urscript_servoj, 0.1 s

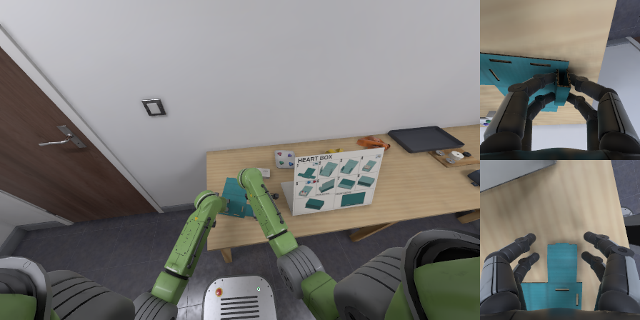R joints -21 -20 61 60 109 142 -27, 426 -133 35, -7 -29 -96, -98 21 0, 74, tips 18 -45 147, 18 45 147, -18 45 147, -18 -44 147. L joints -21 -46 75 65 18 -83 -53, 466 74 26, 42 -6 -91, 15 99 0, 13, tips 18 17 145, 18 -12 145, -18 -14 146, -18 15 147. Torso joints 729. Base. Head -3 49. Camera 110 -4 772, 65 -4 -76, -6 -100 0
servoj([-0.3615, -0.3482, 1.0599, 1.0499, 1.9067, 2.4797, -0.4655]) # right
rq_move(105) # right
set_thumb([0.018, -0.045, 0.147]) # right
set_index([0.018, 0.045, 0.147]) # right
set_middle([-0.018, 0.045, 0.147]) # right
set_ring([-0.018, -0.044, 0.147]) # right
servoj([-0.3681, -0.7962, 1.3006, 1.1405, 0.3166, -1.4447, -0.9229]) # left
rq_move(229) # left
set_thumb([0.018, 0.017, 0.145]) # left
set_index([0.018, -0.012, 0.145]) # left
set_middle([-0.018, -0.014, 0.146]) # left
set_ring([-0.018, 0.015, 0.147]) # left
set_torso([0.729])
set_base([0.000, 0.000, 0.0000])
set_head([-0.0592, 0.8591])

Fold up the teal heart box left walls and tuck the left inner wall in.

servoj([-0.3642, -0.3425, 1.0151, 1.0732, 1.9333, 2.4472, -0.4159]) # right
rq_move(104) # right
set_thumb([0.019, -0.045, 0.146]) # right
set_index([0.018, 0.046, 0.147]) # right
set_ring([-0.018, -0.045, 0.147]) # right
servoj([-0.3686, -0.7945, 1.3006, 1.1388, 0.3160, -1.4458, -0.9217]) # left
rq_move(255) # left
set_thumb([0.018, 0.007, 0.141]) # left
set_index([0.018, 0.005, 0.138]) # left
set_middle([-0.018, 0.004, 0.138]) # left
set_ring([-0.018, -0.005, 0.138]) # left
set_base([0.000, 0.000, 0.0001])
